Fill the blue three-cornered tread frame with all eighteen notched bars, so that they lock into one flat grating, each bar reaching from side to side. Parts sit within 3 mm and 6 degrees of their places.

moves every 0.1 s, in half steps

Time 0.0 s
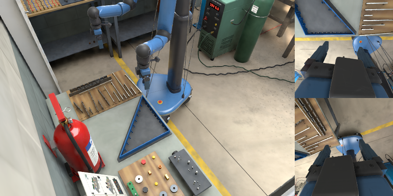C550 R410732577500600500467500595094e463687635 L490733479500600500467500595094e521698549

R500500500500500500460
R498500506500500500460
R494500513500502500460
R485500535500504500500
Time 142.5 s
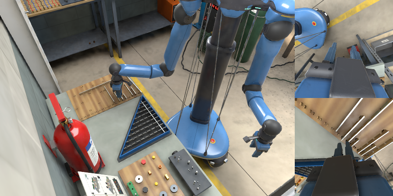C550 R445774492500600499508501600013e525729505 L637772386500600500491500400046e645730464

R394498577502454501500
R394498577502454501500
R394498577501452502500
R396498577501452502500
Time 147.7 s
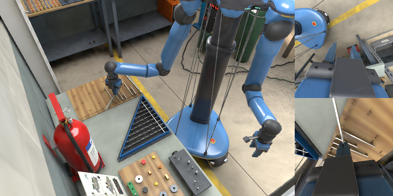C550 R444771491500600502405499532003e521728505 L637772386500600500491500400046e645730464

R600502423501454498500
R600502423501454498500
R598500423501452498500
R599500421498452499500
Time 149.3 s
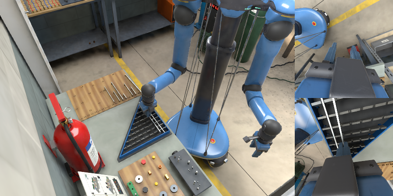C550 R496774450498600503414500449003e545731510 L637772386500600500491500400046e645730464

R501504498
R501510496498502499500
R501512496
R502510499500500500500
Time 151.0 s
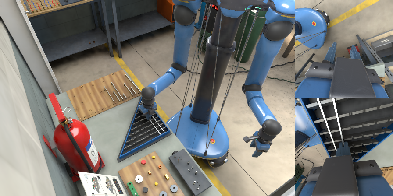C550 R496781449499600500414499449003e545731511 L637772386500600500491500400046e645730464

R500500500501500498510
R500502500500500500500
hold
hold
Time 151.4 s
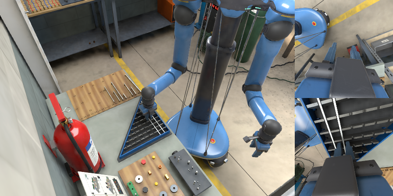C550 R496781449500600500414500449018e545731511 L638772386500600500491500400046e645730464

R500502500
hold
hold
R500494500
R499486502
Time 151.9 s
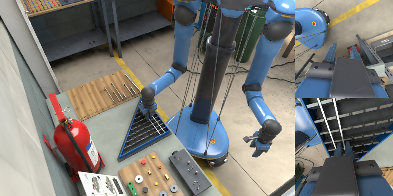C550 R496780449500600500414500449013e545731511 L637772386500600500491500400046e645730464

R493474510
R484466526
R470472552
R458486577500498500500
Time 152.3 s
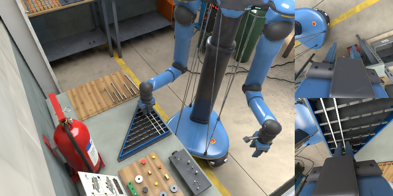C550 R493775453500600500414500449013e546731512 L637772386500600500491500400046e645730464

R451494594500496500500
R450498604
R451500609502498501500
R454502612502496501500
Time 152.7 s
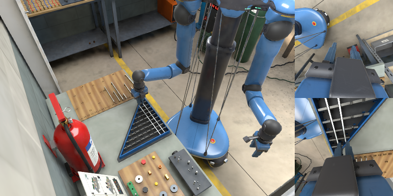C550 R482774477500600499415500447013e551730513 L637772386500600500491500400046e645730464

R458500613
R463500612501498502500
R466500615501496502500
R470500616504496501500
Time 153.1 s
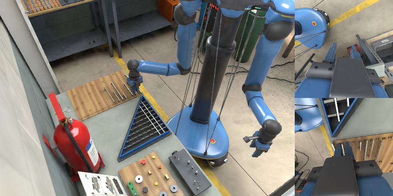C550 R474774498500600499416499446013e552730510 L637772386500600500491500400046e645730464

R472502615
R476504610502498501500
R483508591
R490514570502498501500
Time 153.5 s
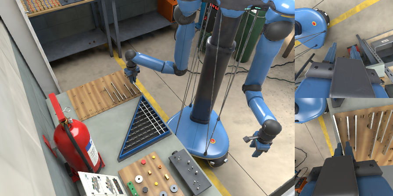C550 R469775524500600499417499444013e546731509 L637772386500600500491500400046e645730464

R496520541
R497522516
R499516504
R499510502
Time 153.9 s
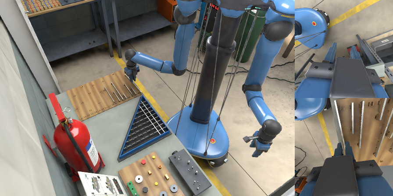C550 R468779530500600499418499443013e544731509 L637772386500600500491500400046e645730464

hold
hold
hold
R501504498
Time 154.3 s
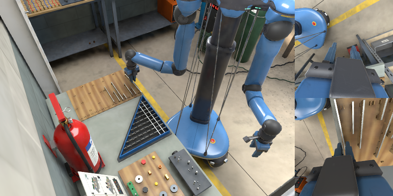C550 R468780530500600500418499443013e544731509 L637772386500600500491500400046e645730464

R501510498
R500518500
R500524500
R500520500
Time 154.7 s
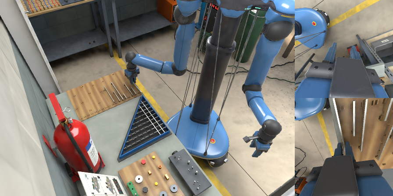C550 R468784530500600500418500443013e545731509 L637772386500600500491500400046e645730464

R500510500
hold
hold
hold
R500500500500498500487
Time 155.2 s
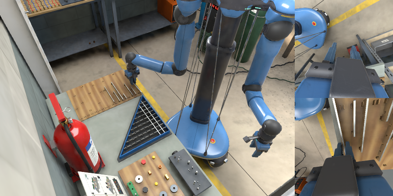C550 R468785530500600500418499443013e545731509 L637772386500600500491500400046e645730464

hold
hold
hold
hold
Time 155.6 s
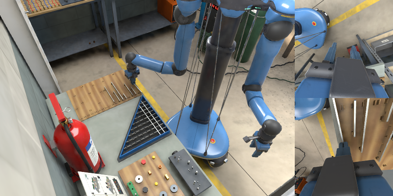C550 R468785530500600500418500443003e545731509 L637772386500600500491500400046e645730464

hold
R500494500
R500486500
R500474500
R499462502
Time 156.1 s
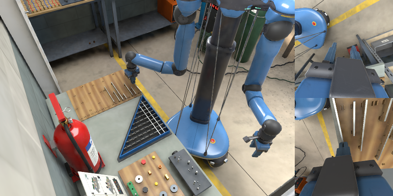C550 R468782530500600500418499443003e545731509 L637772386500600500491500400046e645730464

R500458500
R500466500
R500480500
R500492500
